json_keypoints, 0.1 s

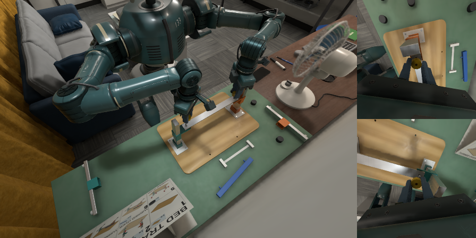R 411 -89 191, 1 -1 -100, 49 -87 1, 24. L 416 158 175, 0 0 -100, 90 -43 0, 26. Base. Camera 692 -286 697, -48 27 -83, 54 84 -4
{"right": {"points": [409.9, -88.5, 310.8, 400.2, -70.1, 190.6, 421.9, -108.6, 191.1]}, "left": {"points": [416.2, 158.7, 294.8, 436.4, 148.5, 174.7, 395.1, 168.2, 174.8]}, "base": [0.0, 0.0, 0.000]}

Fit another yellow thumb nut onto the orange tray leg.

{"right": {"points": [409.9, -88.6, 310.9, 406.2, -80.7, 190.8, 416.0, -98.2, 191.0]}, "left": {"points": [416.5, 158.5, 285.8, 424.9, 154.0, 165.7, 406.7, 162.6, 165.8]}}
